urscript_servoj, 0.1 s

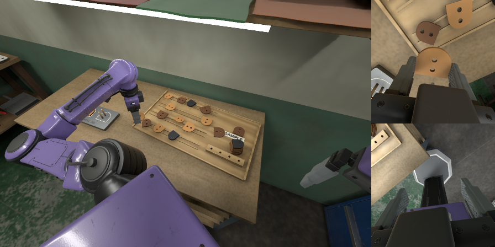R joints 168 25 54 114 5 -96 88, 326 -66 328, 0 0 -100, 0 -100 0, 94. L joints 113 132 79 125 -43 -140 30, 219 543 101, -8 -3 -100, -30 -95 5, 59. Torso joints 707. Base. Head 50 51. Camera 99 59 597, 41 48 -78, 77 -64 0
servoj([2.9366, 0.4326, 0.9461, 1.9910, 0.0869, -1.6815, 1.5360]) # right
rq_move(0) # right
servoj([1.9773, 2.2976, 1.3875, 2.1777, -0.7553, -2.4512, 0.5268]) # left
rq_move(95) # left
set_torso([0.707])
set_base([0.000, 0.000, 0.0000])
set_head([0.8712, 0.8881])

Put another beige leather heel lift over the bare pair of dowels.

servoj([2.9372, 0.4314, 0.9466, 1.9890, 0.0884, -1.6838, 1.5366]) # right
servoj([1.9491, 2.3908, 1.4723, 1.9874, -0.8454, -2.4033, 0.5420]) # left
rq_move(122) # left
set_base([0.000, 0.000, -0.0001])
